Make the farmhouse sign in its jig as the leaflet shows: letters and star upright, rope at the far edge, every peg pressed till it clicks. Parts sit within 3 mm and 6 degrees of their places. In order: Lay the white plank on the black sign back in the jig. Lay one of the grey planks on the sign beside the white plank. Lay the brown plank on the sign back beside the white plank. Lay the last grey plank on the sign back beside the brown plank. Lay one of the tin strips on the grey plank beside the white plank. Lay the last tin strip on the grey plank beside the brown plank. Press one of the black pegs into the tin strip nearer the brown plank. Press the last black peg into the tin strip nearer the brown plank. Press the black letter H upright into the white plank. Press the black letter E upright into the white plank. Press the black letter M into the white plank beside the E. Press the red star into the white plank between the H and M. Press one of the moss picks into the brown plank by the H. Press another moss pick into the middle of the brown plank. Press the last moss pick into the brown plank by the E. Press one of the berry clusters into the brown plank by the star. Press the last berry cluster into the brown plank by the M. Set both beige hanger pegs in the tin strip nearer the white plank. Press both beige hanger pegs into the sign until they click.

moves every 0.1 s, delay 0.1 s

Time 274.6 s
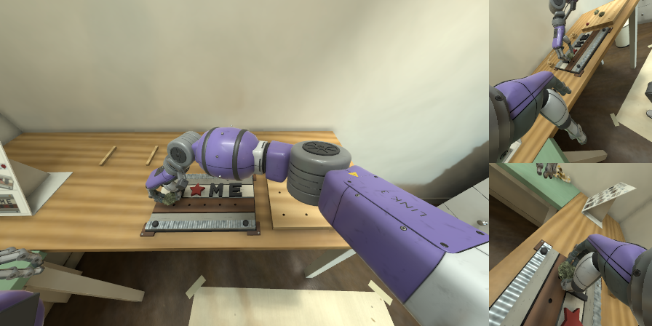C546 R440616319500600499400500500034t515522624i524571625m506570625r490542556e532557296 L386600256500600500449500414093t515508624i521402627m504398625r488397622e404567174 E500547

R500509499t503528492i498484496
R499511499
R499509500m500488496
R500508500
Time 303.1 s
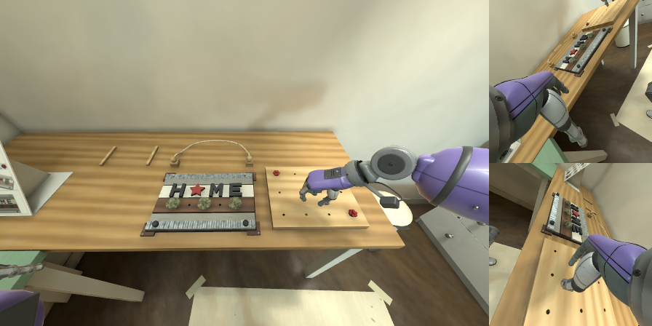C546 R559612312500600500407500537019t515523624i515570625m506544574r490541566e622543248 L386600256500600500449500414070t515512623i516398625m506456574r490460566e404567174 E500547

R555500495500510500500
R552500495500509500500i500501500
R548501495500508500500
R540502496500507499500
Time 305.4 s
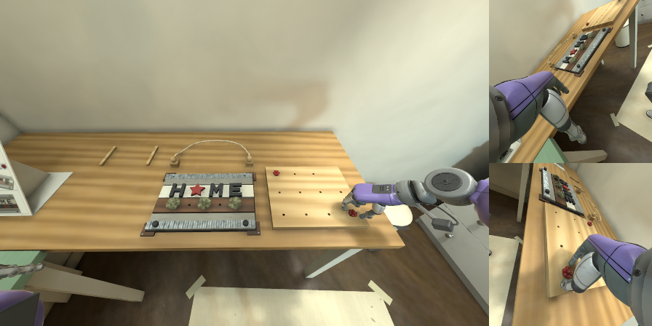C546 R588623309500600500415501553020t515522624i515571626m506544574r490540566e626540237 L386600256500600500449500414066t515508624i515399625m506456574r490460566e404567174 E500547

Rt500504500i500494499
R500500500500500501500t500504500i500494500
Ri500495500
Rt500501500i500498500
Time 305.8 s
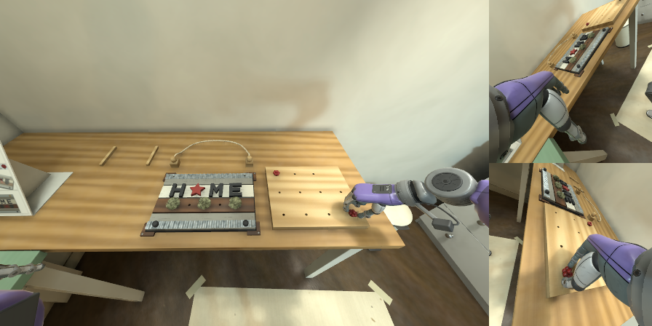C546 R588623309500600500415500553014t515526624i515565626m506544574r490540566e626540237 L386600256500600500449500414066t515508624i515399625m506456574r490460566e404567174 E500547

Rt500508498i501492497m500500498r500500498
Rt501514496i502486495m500500497r500500497
Rt501517495i502485494m500500497r500500497
Rt502518495i502484495m500500497r500500497
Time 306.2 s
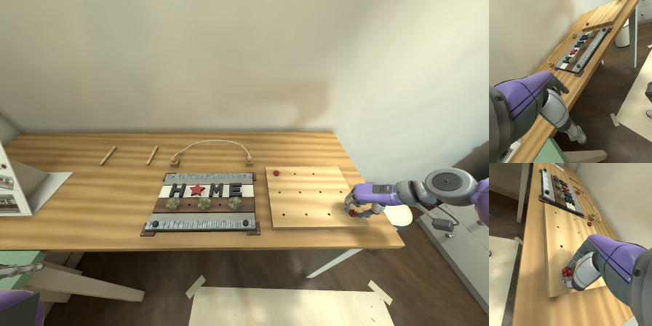C546 R588623309500600500415500553012t515527624i515563625m506544572r490540563e626540237 L386600256500600500449500414066t515508624i515399625m506456574r490460566e404567174 E500547

Rm500500497r500500497
Rm500500497r500500497
Rm500500497r500500497
hold
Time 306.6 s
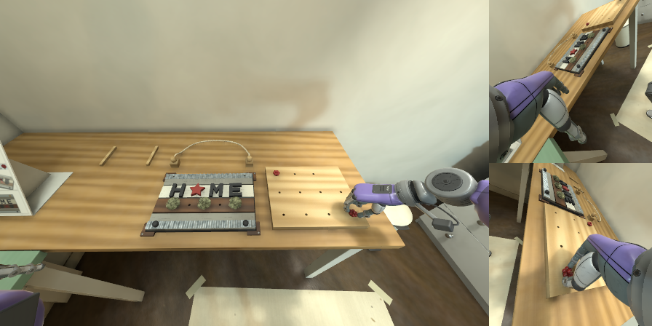C546 R588623309500600500415500553012t515527624i515564625m506544568r490540559e626540237 L386600256500600500449500414066t515508624i515399625m506456574r490460566e404567174 E500547

Rm500500497r500501497
hold
Rm500500497
R500495500r500501499
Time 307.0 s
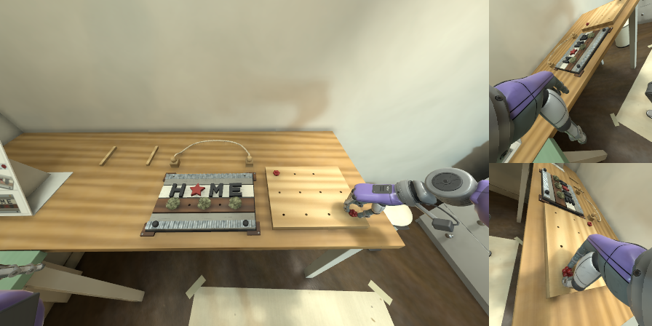C546 R588623309500600500415500553012t515527624i515564625m506544565r490541557e626540237 L386600256500600500449500414066t515508624i515399625m506456574r490460566e404567174 E500547

R500489500
R500485500
R499483500
R492481501
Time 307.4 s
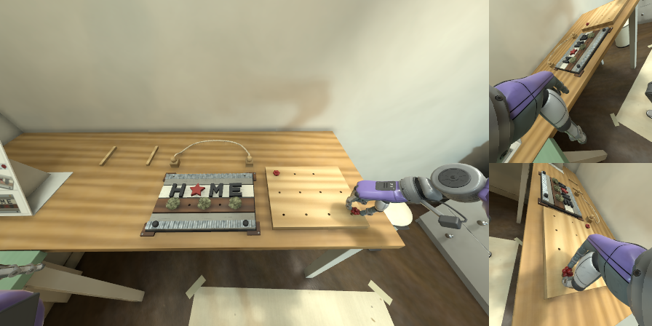C546 R588617309500600500415500553012t515527624i515564625m506544564r490542556e626538235 L386600256500600500449500414066t515508624i515399625m506456574r490460566e404567174 E500547

R484480501
R471485502m500501499r500501500
R460493503
R451498504e496507519
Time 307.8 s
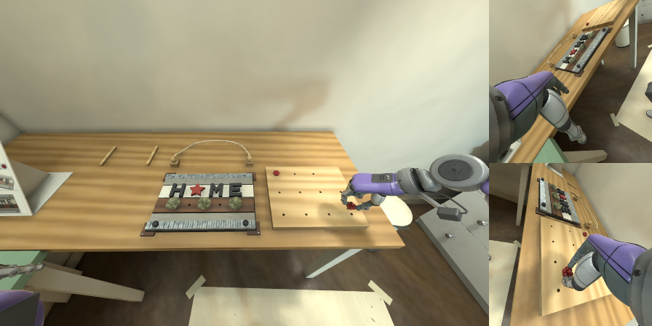C546 R577611310500600500415500553012t515527624i515564625m506545563r490543556e626538237 L386600256500600500449500414066t515508624i515399625m506456574r490460566e404567174 E500547

R447499504e494507525
R446500504e492510528
R446500503
R445500503
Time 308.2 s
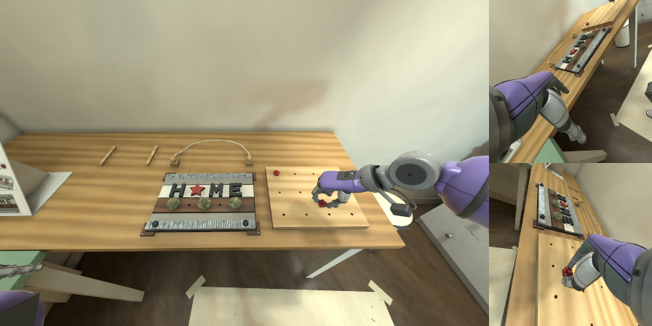C546 R554611312500600499415500552012t515528624i515564625m506545563r490543556e622542248 L386599256500600500449500414066t515508624i515399625m506456574r490460566e404567174 E500547

R447500503
R447500503
R446500504
R447500504
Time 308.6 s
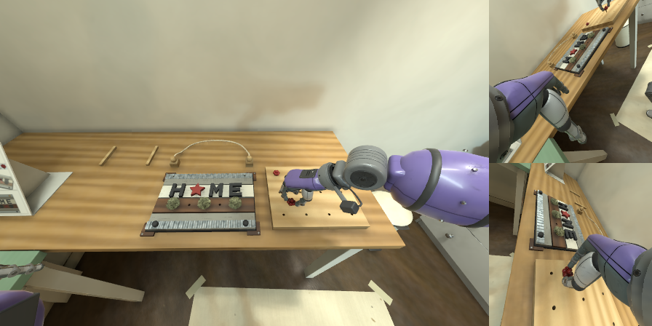C546 R531611313500600499415500552012t515528624i515564625m506545563r490543556e614549263 L386599256500600500449500414066t515508624i515399625m506456574r490460566e404567174 E500547

R446500504e468514537
R445500503
R447500504
R446500503
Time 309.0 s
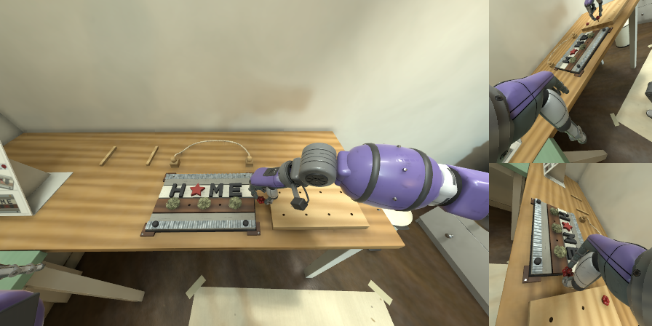C546 R508611315500600499415500553012t515528624i515564625m506545563r490543556e599556279 L386600256500600500449500414066t515508624i515399625m506456574r490460566e404567174 E500547

R447499503
R446500503e453509527
R447500504
R447499504
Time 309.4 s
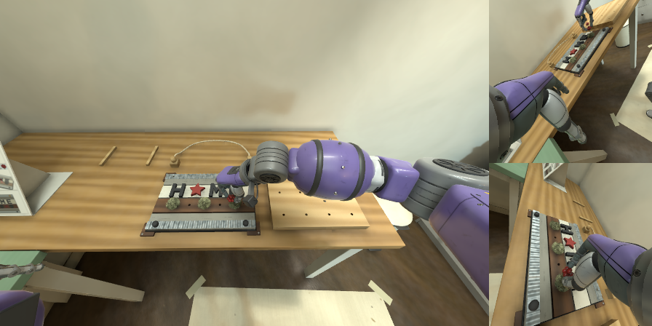C546 R485611317500600499415500553012t515528624i515564625m506545563r490543556e579560290 L386599256500600500449500414066t515508624i515399625m506456574r490460566e404567174 E500547

R447499504
R449500503
R453500503e454500509
R461502502
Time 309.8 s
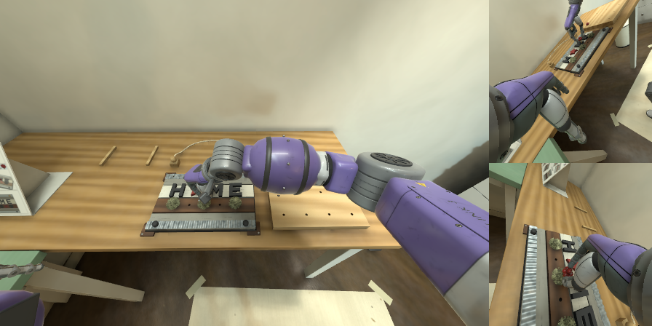C546 R463611318500600499415501553012t515528624i515564625m506545563r490543556e559562295 L386599256500600500449500414066t515508624i515399625m506456574r490460566e404567174 E500547

R469505502
R480509501
R490510501
R497508500
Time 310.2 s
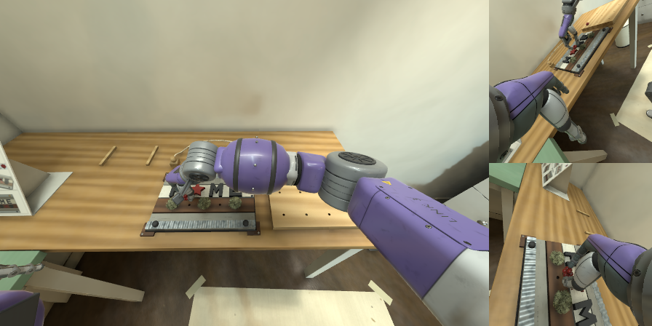C546 R454614319500600499415500553012t515528624i515564625m506545563r490543556e549563295 L386600256500600500449500414066t515508624i515399625m506456574r490460566e404567174 E500547

R499505500
R500503500
R500503500
R500503500
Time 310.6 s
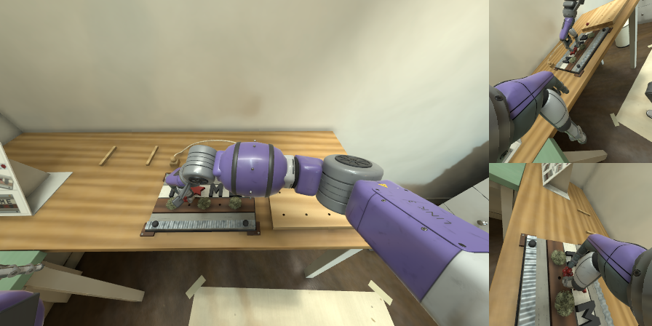C546 R454616319500600500415500553012t515528624i515564625m506545563r490543556e549564295 L386600256500600500449500414066t515508624i515399625m506456574r490460566e404567174 E500547

R500503500
hold
hold
hold
R500505500
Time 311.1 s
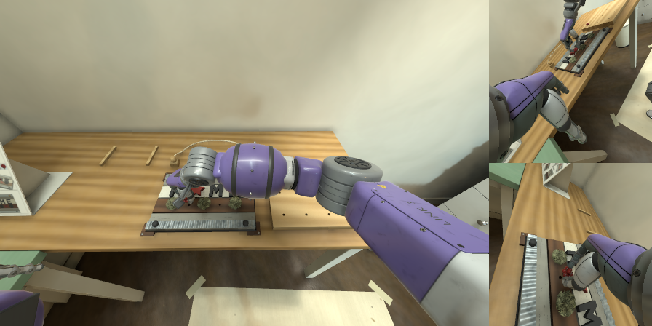C546 R454617319500600500415500553012t515528624i515564625m506545563r490543556e549565295 L386600256500600500449500414066t515508624i515399625m506456574r490460566e404567174 E500547

R500509500
R500510499
R500509500
R500508500
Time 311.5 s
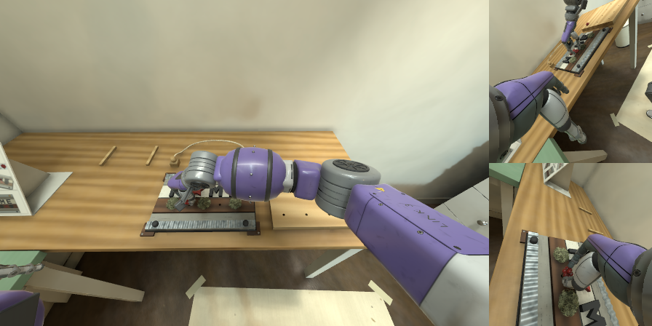C546 R454620319500600500415500553012t515528624i515564625m506545563r490543556e549567294 L386600256500600500449500414066t515508624i515399625m506456574r490460566e404567174 E500547

R500507500
R500508500
R500508500
R500508500
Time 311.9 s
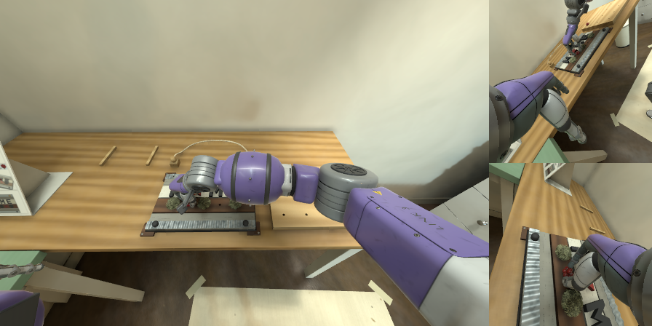C546 R453624319500600500415500553012t515528624i515564625m506545563r490543556e548568293 L386600256500600500449500414066t515508624i515399625m506456574r490460566e404567174 E500547

R500508500
hold
Rt503517495
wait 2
R501503500
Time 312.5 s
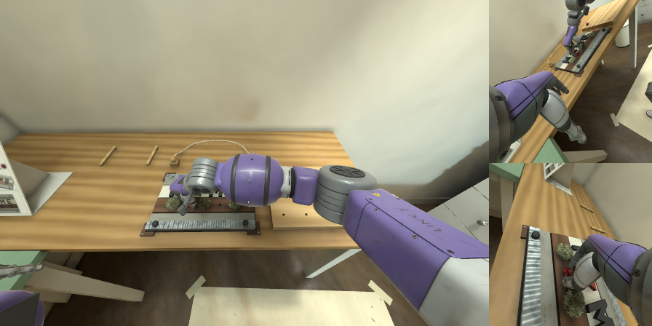C546 R453624319499600500415500552012t515527624i515564625m506545563r490543556e548569292 L386600256500600500449500414066t515508624i515399625m506456574r490460566e404567174 E500547

R501501500t503513497i502489497
Rt501504499i501496499
R500501500t500499500i500501500
Rt500499500
Rt500498500i500501500
Rt500498500i500502500
Rt500497500i500503500
Rt500498500
R500499500i500504500
R500491500t500498500i500508500m500499505r500498504e501492504
